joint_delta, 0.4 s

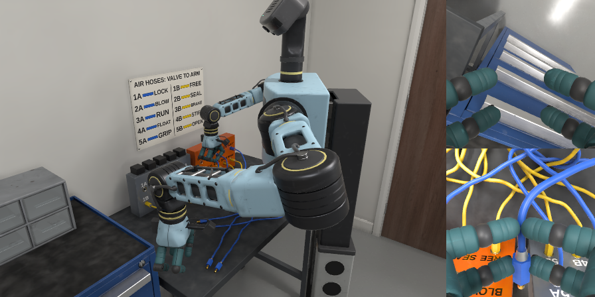R joints 27 79 -48 124 71 -80 -21, 356 -316 977, -1 0 -100, 43 90 0, 0, tips 19 -8 108, 19 8 108, -19 13 108, -19 -12 107. L joints 75 104 -91 136 81 -76 -57, 295 371 1030, 0 -1 -100, -1 100 -1, 33, tips 19 25 110, 19 -25 110, -19 -25 110, -19 25 109. Torso joints 831. Base. Camera 84 919 1549, 17 -91 -37, -99 -17 -2

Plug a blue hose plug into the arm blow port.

R458504483369503592408501t500511491i500483485m500483486r500515487 L500499500499500499501501t500500500i500500500m500500500r500500500 B500500500
